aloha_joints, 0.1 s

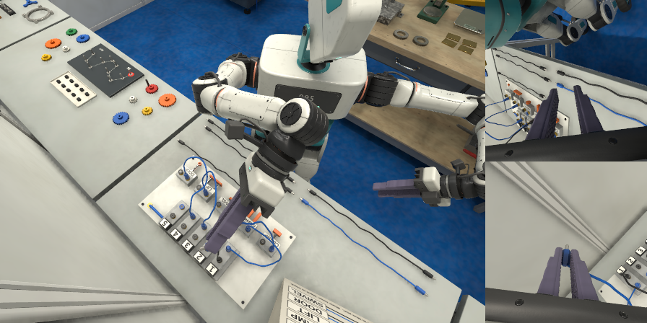R joints 118 5 -77 53 -130 106 122, 656 -159 1312, 65 -43 -62, -74 -19 -65, 14. L joints 121 84 -115 107 -45 88 8, 345 290 1029, -14 -64 -76, 20 73 -65, 28. Torso joints 353. Base. Camera 737 -93 1767, -48 -9 -87, -19 98 0
[2.120, 1.472, -2.005, 1.860, -0.786, 1.531, 0.145, 0.21, 2.059, 0.091, -1.340, 0.924, -2.261, 1.852, 2.127, 0.11, 0.353, 0.000, 0.000, 0.000]

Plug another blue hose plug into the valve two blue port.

[2.120, 1.472, -2.005, 1.861, -0.787, 1.532, 0.145, 0.21, 2.035, 0.185, -1.348, 0.970, -2.212, 1.902, 2.224, 0.00, 0.353, 0.000, 0.000, 0.000]
